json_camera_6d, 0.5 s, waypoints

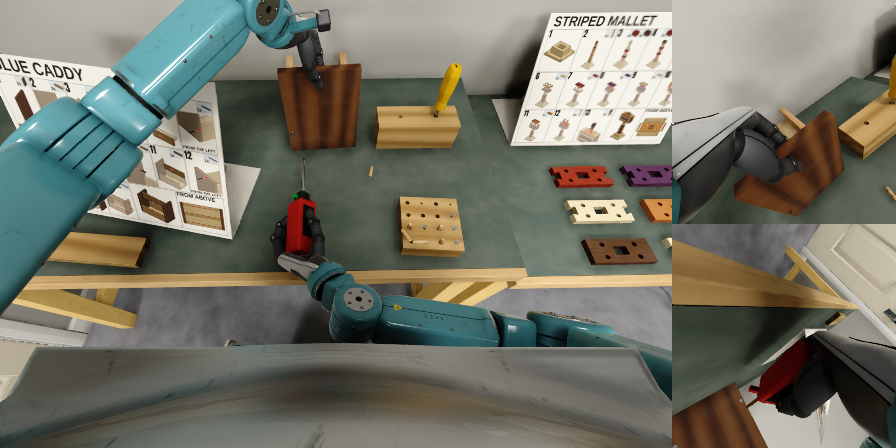R -65 -4 564, -1 -84 54, -91 24 35, 34, tips 0 24 122, 22 70 125, 5 77 127. L -37 -289 578, 26 48 84, -8 87 -48, 10, tips 20 -31 125, 20 -57 125, 4 -55 123. Base. Head 0 62. Camera 1364, 0 -47 -88
{"right": {"position": [-0.065, -0.004, 0.564], "rotation": [0.422, 0.481, 0.768, -0.907, 0.236, 0.350], "gripper": 0.034, "thumb": [0.000, 0.024, 0.122], "index": [0.022, 0.070, 0.125], "middle": [0.005, 0.077, 0.127]}, "left": {"position": [-0.037, -0.289, 0.578], "rotation": [0.963, -0.054, -0.265, -0.082, 0.875, -0.478], "gripper": 0.010, "thumb": [0.020, -0.031, 0.125], "index": [0.020, -0.057, 0.125], "middle": [0.004, -0.055, 0.123]}, "base": [0.000, 0.000, 0.000], "head": [0.000, 1.084]}

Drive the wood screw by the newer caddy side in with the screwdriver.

{"right": {"position": [-0.065, -0.004, 0.563], "rotation": [0.422, 0.482, 0.768, -0.907, 0.236, 0.350], "gripper": 0.020, "thumb": [0.006, 0.051, 0.114], "index": [0.020, 0.052, 0.119], "middle": [0.005, 0.061, 0.122]}, "left": {"position": [-0.046, -0.293, 0.579], "rotation": [0.960, -0.028, -0.278, -0.112, 0.873, -0.474], "gripper": 0.000, "thumb": [0.020, -0.077, 0.099], "index": [0.019, -0.028, 0.108], "middle": [0.005, -0.044, 0.117]}, "base": [0.000, 0.000, 0.000], "head": [0.001, 1.083]}
